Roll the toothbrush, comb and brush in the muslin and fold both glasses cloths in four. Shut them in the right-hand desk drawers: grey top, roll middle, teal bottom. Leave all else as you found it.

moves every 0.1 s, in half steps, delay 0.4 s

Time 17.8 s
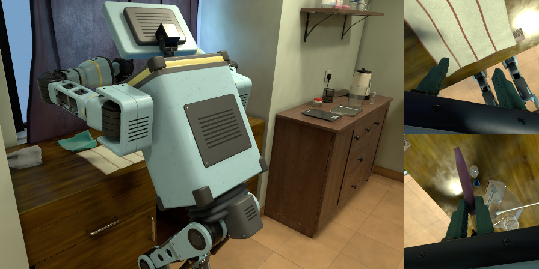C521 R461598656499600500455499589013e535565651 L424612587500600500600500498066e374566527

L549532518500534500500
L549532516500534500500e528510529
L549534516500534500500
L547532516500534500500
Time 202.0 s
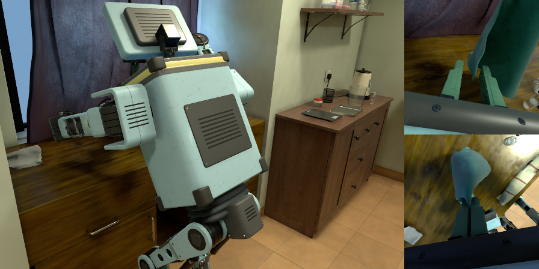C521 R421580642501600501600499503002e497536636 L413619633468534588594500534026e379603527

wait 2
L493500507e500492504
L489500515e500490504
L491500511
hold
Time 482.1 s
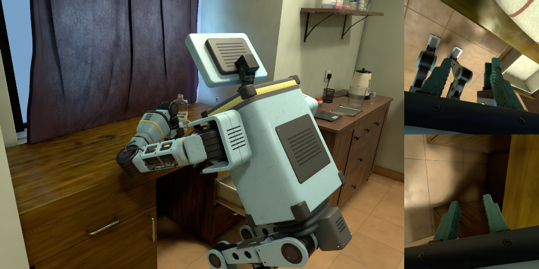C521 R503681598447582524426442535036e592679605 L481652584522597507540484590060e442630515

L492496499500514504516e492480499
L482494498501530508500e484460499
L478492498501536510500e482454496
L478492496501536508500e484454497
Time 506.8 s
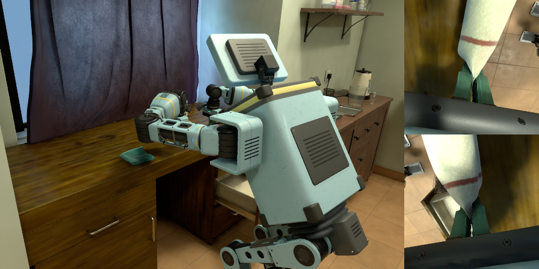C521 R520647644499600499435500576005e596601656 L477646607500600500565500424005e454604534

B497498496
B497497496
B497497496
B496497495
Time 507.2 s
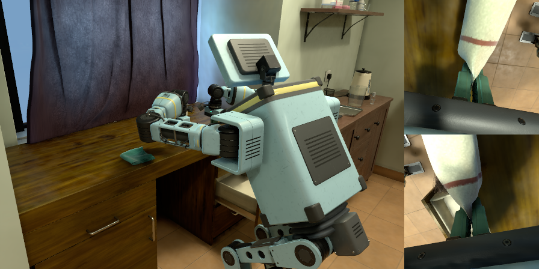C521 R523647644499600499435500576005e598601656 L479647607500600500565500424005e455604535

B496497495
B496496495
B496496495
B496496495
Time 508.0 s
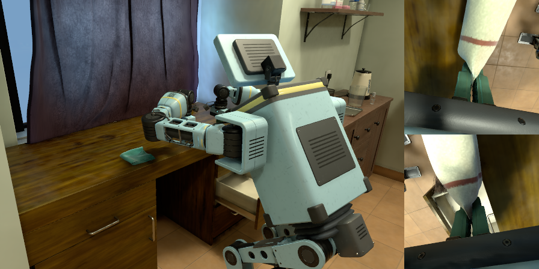C521 R530647646499600499438500578005e606601655 L486646610500600500562500422005e460604538

B496496495
B496497495
B496497495
B496497495
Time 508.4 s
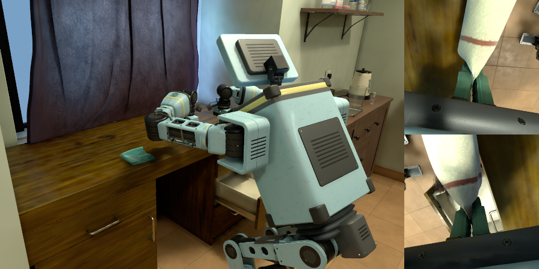C521 R535647646499600499439500579005e611601654 L489646611500600500561500421005e463604540

B496497496
B497497496
B497497496
B497497496
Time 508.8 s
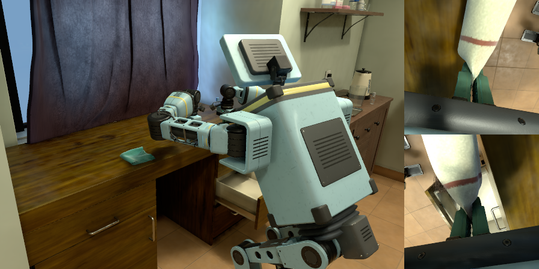C521 R539647647499600499440500580005e615601653 L493646612500600500560500420005e465604541

B498498497
B498498498
B498498498
B498499498
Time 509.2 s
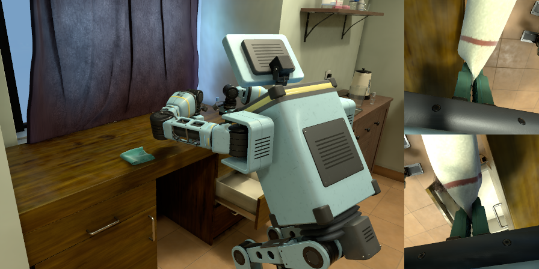C521 R542647647499600499441500581005e618601653 L496647613500600500559500419005e467604542

B499499498
B499499498
hold
hold
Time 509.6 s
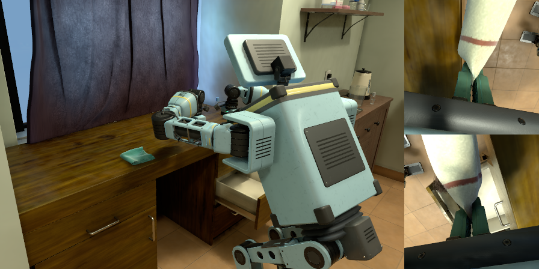C521 R544647647499600499441500581005e620601652 L498646614500600500558500419005e469604543

hold
hold
B499499499
L500500500
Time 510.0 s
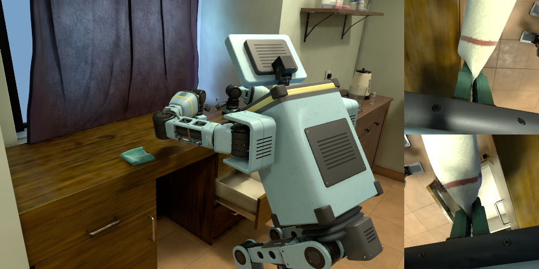C521 R545647647499600499442500581005e621601652 L498646614500600500558500419005e469604544

B498499498
B498499498
B498498497
B498498497
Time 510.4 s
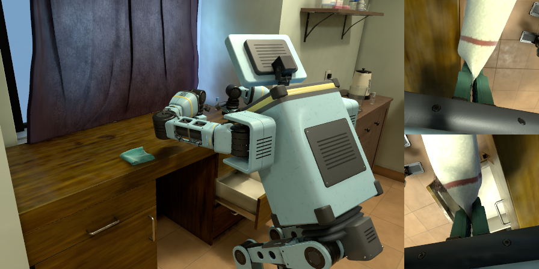C521 R546647647499600499442500581005e622601652 L499646614500600500558500419005e469604544

B498497497
B497497497
B497497496
B497498496
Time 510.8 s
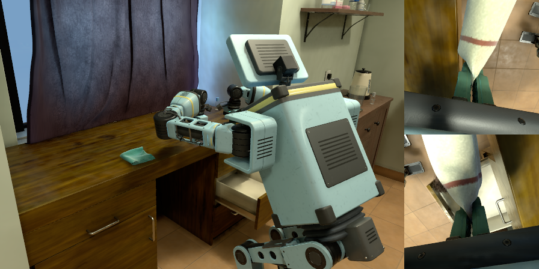C521 R548647647499600499443500582005e624601652 L501647615500600500557500418005e471604544

B497497496
B496497496
B496497495
B496497495
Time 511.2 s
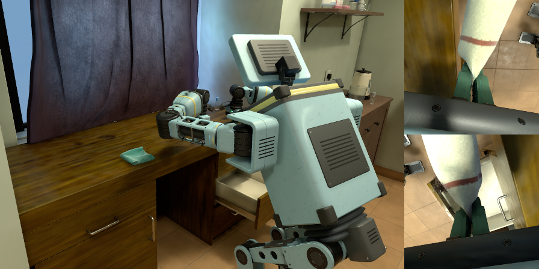C521 R551647648499600499443500582005e627601651 L503646615500600500557500418005e473604546

B496496495
B496496495
B496496495
B496496495
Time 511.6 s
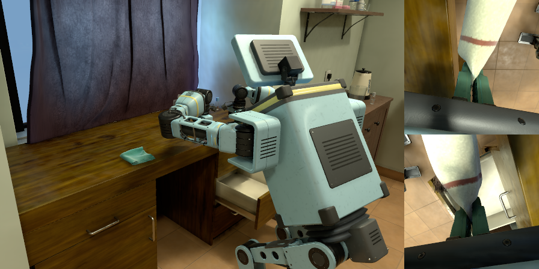C521 R555647648499600499445500583005e631601650 L507647616500600500555500417005e475604547

B496497495
B496497495
B496497495
B496496495
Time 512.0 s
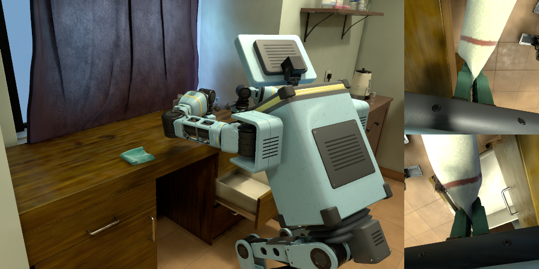C521 R559647648499600499446500584005e635601649 L511647617500600500554500416005e478604548

B496496495
B496497495
B497497495
B497497496
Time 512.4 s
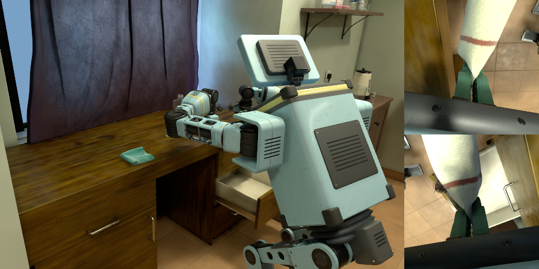C521 R563647648499600499447500585005e639601648 L514647618500600500553500415005e481604550

B497497497
B497498497
B497498497
B498498497
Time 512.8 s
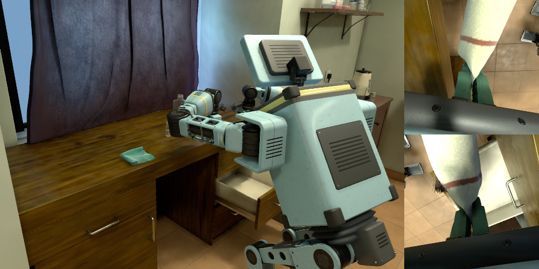C521 R567647648499600499448500586005e643601647 L518647619500600500552500414005e483604551

B498498497
hold
B499499498
hold
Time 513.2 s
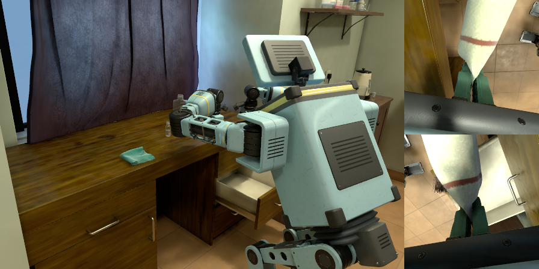C521 R569647648499600499449500586005e646601647 L520647619500600500551500414005e485604551

B499499499
hold
hold
R500500500
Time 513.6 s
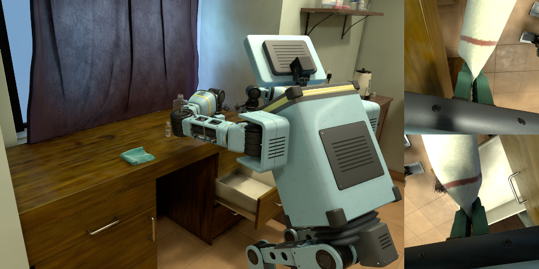C521 R571647648499600499449500586005e647601646 L521647619500600500550500414005e486604552

B499499499
B498498498
B498498497
B497498496
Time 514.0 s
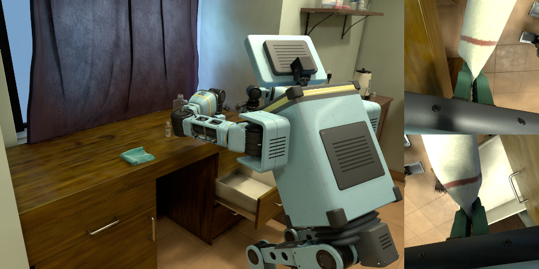C521 R571647648499600499449500586005e647601646 L522647619500600500550500414005e486604552

B497498496
B497497496
B497497496
B496497496
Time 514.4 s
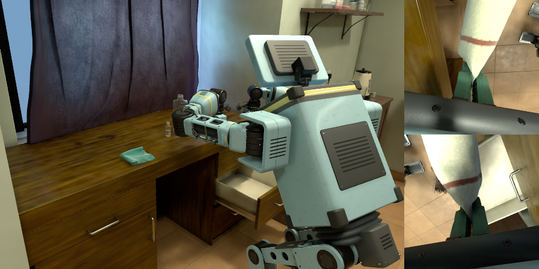C521 R573647648499600499450500587005e650601646 L524647620500600500550500413005e487604553

B496497495
B496496495
B496496495
B496496495
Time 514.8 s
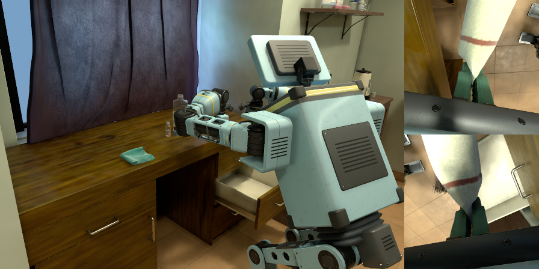C521 R577647648499600499451500587005e653602645 L527647620500600500549500413005e490604554

B496497495
B497497495
B497497496
B497497496
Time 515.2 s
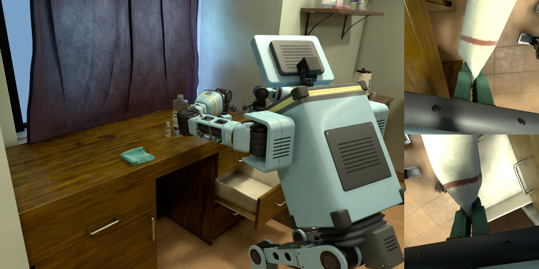C521 R581647648499600499453500588005e657602643 L531647621500600500547500412005e493604555

B497498497
B497498497
B498498498
B499499498
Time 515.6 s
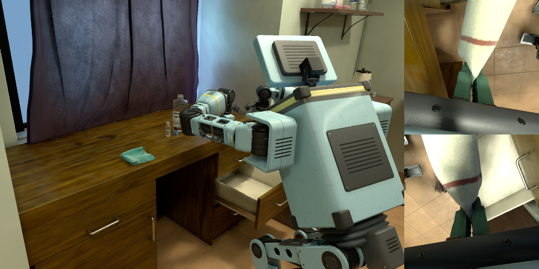C521 R585647648499600499454500589005e661602642 L534647622500600500546500411005e495604556

hold
hold
hold
hold
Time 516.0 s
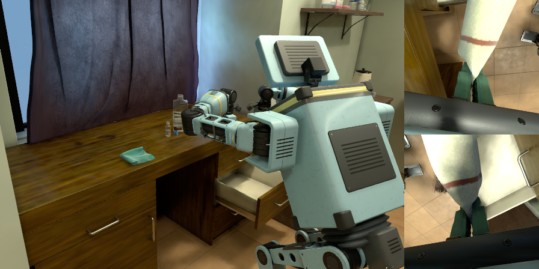C521 R587647648499600499454500589005e663602641 L536646622500600500546500411005e496604557

hold
hold
hold
hold
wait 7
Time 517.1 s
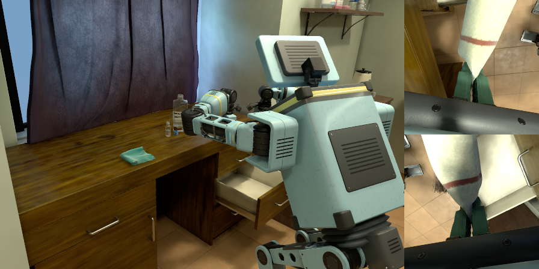C521 R587647648499600499454500589005e663602641 L536647622500600500545500411005e496604557

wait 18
R498514500502498500500 L500516496502498502500
R494530501506496501500 L499532490504496504500
R492544501508494501500 L499546488503494506500
R492550503508492501500 L501550486503492506500
R492558503508490501500 L501558484505490507500
R490564503510490501500 L500564482505488508500
R488568503512490501500 L500570482505488508500
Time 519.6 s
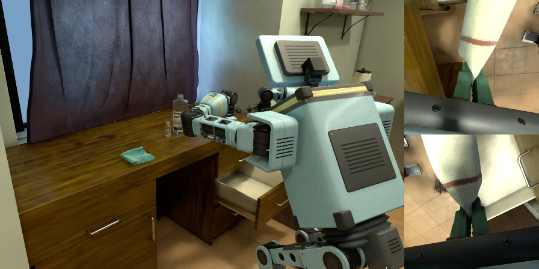C521 R586652648499600502453498588005e663604641 L536651620498600502547502412005e495606555

R488572503512488501500e490526495 L502572482505488508500e499528490
R488574503510488501500e490526495 L502574482505488508500
R488574503510488501500 L502574482505486510500
R488576501512488503500 L502574480505486510500
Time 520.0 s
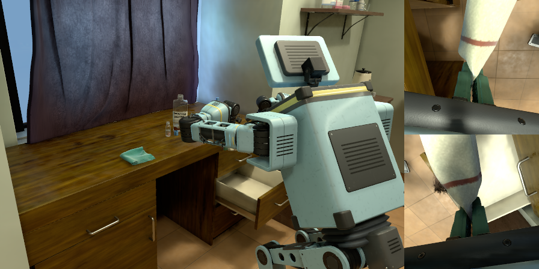C521 R584666649498600510446491583005e661611640 L536666616491599505555509417005e494613552

R488574501512488503500 L502572482505486510500
R488570499510488503500 L501570484503488510500
R486564501510488503500 L501566484503488508500
R486558501510490503500 L501558486503488508500e512526501
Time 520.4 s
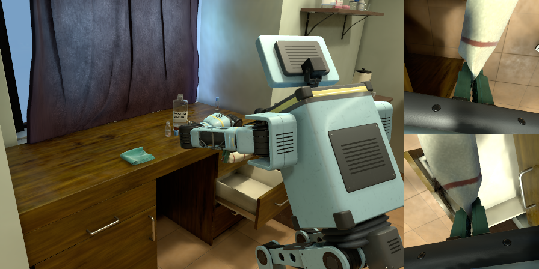C521 R581681649497599516439485578005e659617639 L536680613484599507561515422005e495621551

R486552501510492503500 L501552488503490508500e514522503
R488546501508492503500 L503544490501492506500e512520501
R490536501506494503500 L503538492502492504500
R494522499 L501522494
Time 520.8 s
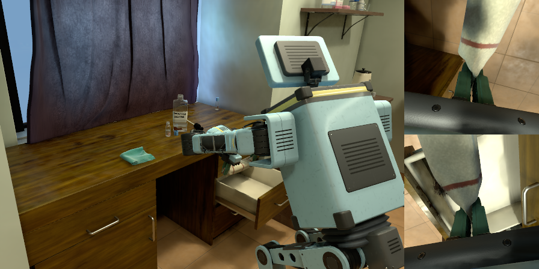C521 R578695649493597523433479571005e656625637 L537695609477597508567522429005e497628550

L500506498
hold
hold
hold
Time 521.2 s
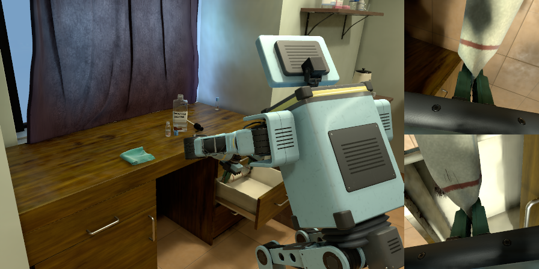C521 R576705650491596527430474567005e654629635 L537704608472596507570525434005e499632550

Re504508498
Re509530491
Re514550481
R500500500e512556475
Re510554473
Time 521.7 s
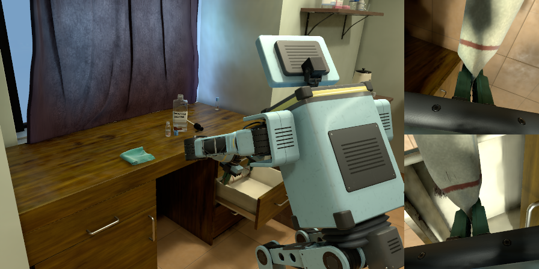C521 R576705650490596528430474567005e654629635 L537704607472596508570526434005e499632550

Re507554470 L500500500500500502500
Re503554466
Re501552464 L500500500
Re497548462
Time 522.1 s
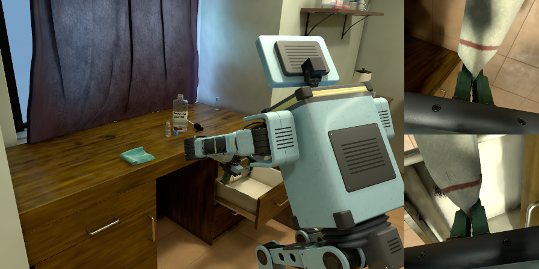C521 R576705650491596527430474567005e657640630 L537704607472596508570526434005e499632550

Re494548459
Re490546457
Re488544455
Re484540454
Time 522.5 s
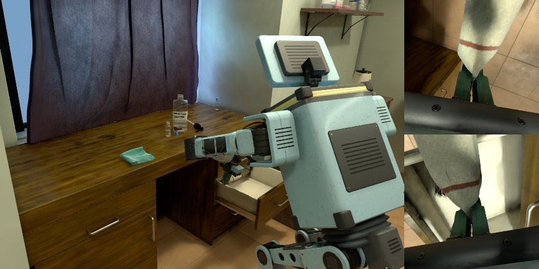C521 R576705650490596527430474567005e657651622 L537704607472596507570526434005e500632551

Re482536452
Re478534450
Re476530450
Re478524458
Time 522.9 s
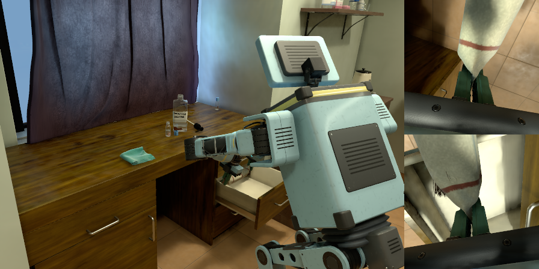C521 R576705650490596527430474567005e654660613 L537704607472596507570526434005e500632551

hold
hold
hold
hold
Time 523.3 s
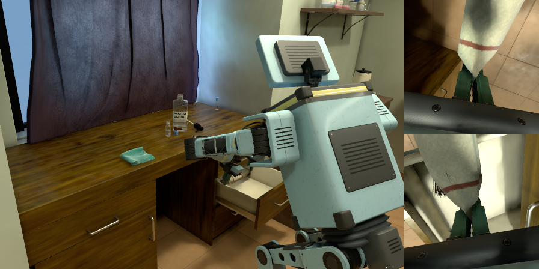C521 R576705650490596527430474567005e650667603 L537704607472596507570526434005e500632551

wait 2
B500499500
hold
B501498500
hold
B501498500
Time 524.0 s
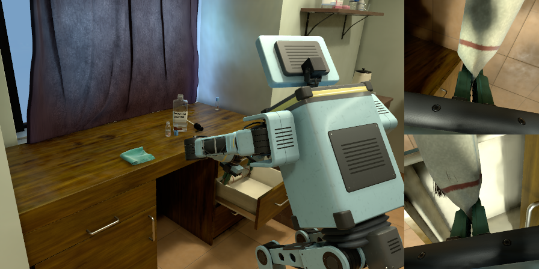C521 R576705650491596528430474567005e649667602 L537704607472596507570526434005e500632551

R500500500 B501497500
B502497500
B502497500
B502496500
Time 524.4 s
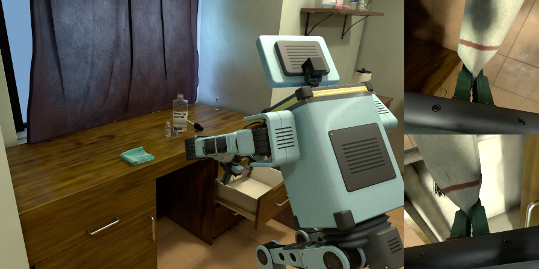C521 R576705650491596527430474567005e650667603 L537704608472596507570526434005e500632551

B501496500
B501496500
B502496500
B502495500
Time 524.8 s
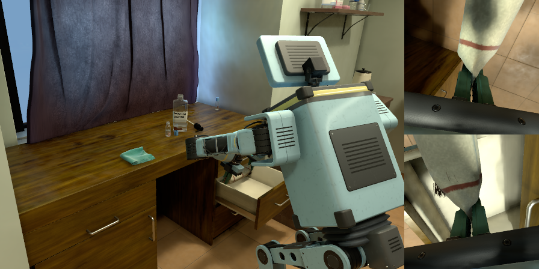C521 R577705652491596528430474567005e651667605 L538704609472596507570526434005e501632553

B502495500
B502495500
B502495500
B502495500
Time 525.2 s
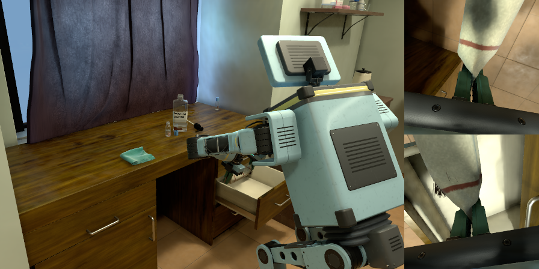C521 R578705653491596528430474567005e652667606 L539704611472596508570526434005e502632554

B502495500
B502495500
B503495500
B503495500
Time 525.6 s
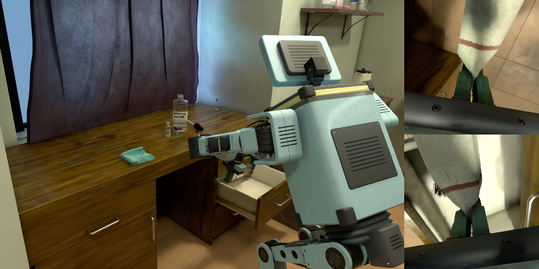C521 R580705655491596527430474567005e654667608 L541704613472596507570526434005e504632556

B502495500
B502496500
B502496500
B502496500
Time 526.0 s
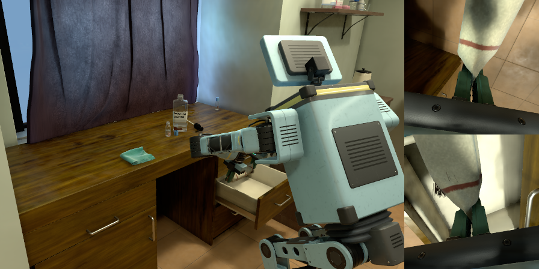C521 R582705657491596527430474567005e655667610 L543704615472596507570526434005e505632558

B502495500
B502496500
B501496500
B501497500
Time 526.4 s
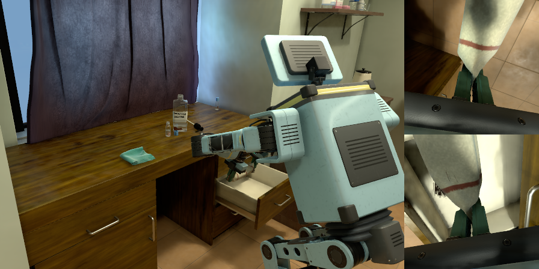C521 R583705658491596528430474567005e656667611 L544704616472596507570526434005e507632559

B501497500
B501497500
B501497500
B501498500
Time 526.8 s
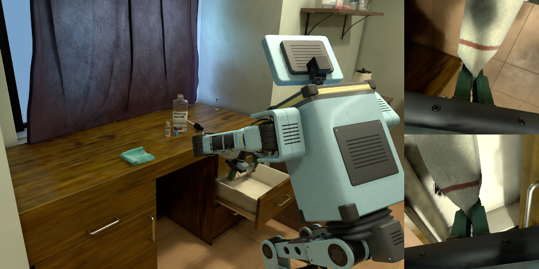C521 R584705660491596527430474567005e658667613 L545704617472596507570526434005e508632561

B501498500
hold
hold
B500499500
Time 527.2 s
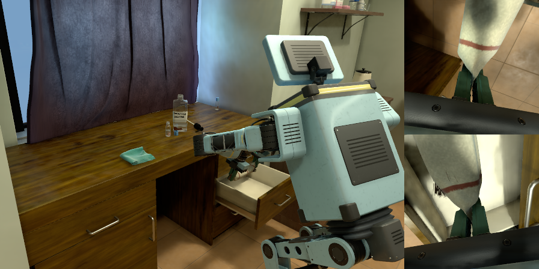C521 R585705661490596527430474567005e658667613 L546704618472596507570526434005e509632562

hold
hold
hold
B501499500
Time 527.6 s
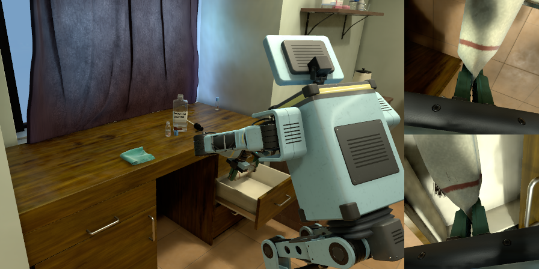C521 R585705661491596527430474567005e659667614 L546704619472596507570526434005e509632562

hold
B501498500
B501498500
B501497500
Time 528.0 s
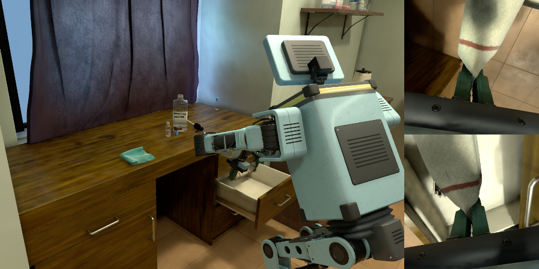C521 R585705661491596528430474567005e659667614 L546704619472596508570526434005e509632562

B501497500
B502497500
B502497500
B502496500
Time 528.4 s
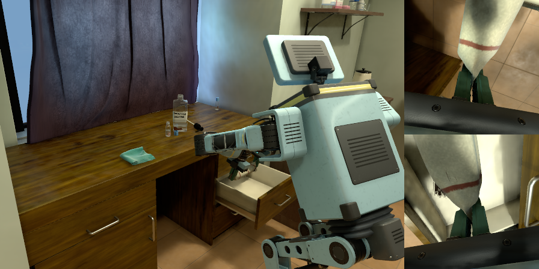C521 R586705662491596528430474567005e660667615 L547704620472596507570526434005e510632563

B501496500
B501496500
B502496500
B502495500
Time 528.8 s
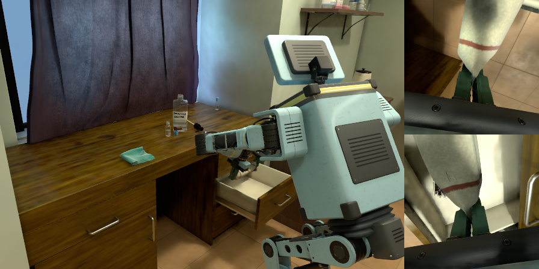C521 R587705663491596527430474567005e660667616 L548704621472596507570526434005e511632564

B502495500
B502495500
B503495500
B503495500
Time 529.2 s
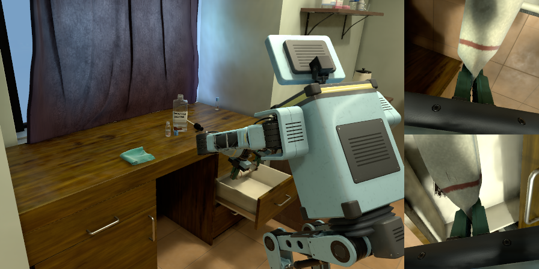C521 R588705665491596528430474567005e662667618 L549704622472596508570526434005e512632566

B502495500
B502495500
B502495500
B502495500
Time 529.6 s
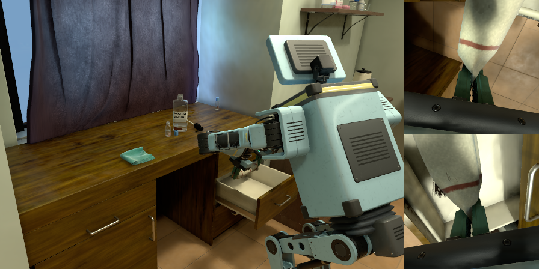C521 R590705667491596527430474567005e663667620 L551704625472596507570526434005e514632568

B502495500
B502495500
B502496500
B502496500
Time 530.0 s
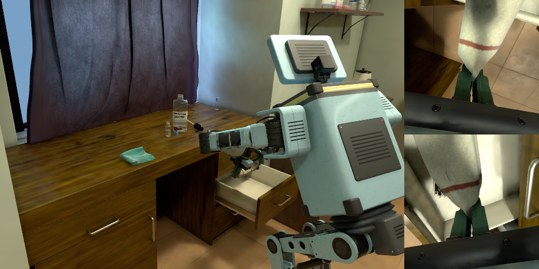C521 R591705668491596527430474567005e665667621 L552704626472596507570526434005e515632569

B502496500
B501496500
B501496500
B501497500
